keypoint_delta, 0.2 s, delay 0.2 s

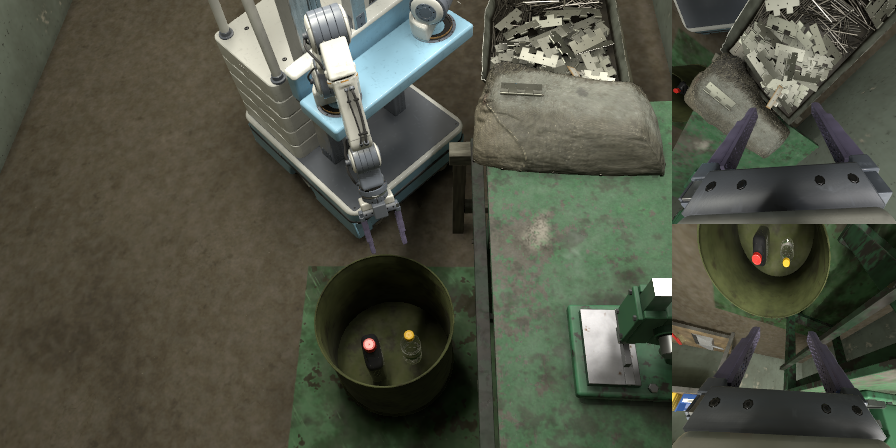R -89 1332 688, 12 87 -48, 97 0 25, 70. L 427 1011 1221, 0 100 0, 76 0 65, 80. Camera 1995, -14 86 49, 99 16 0

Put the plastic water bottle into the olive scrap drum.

done
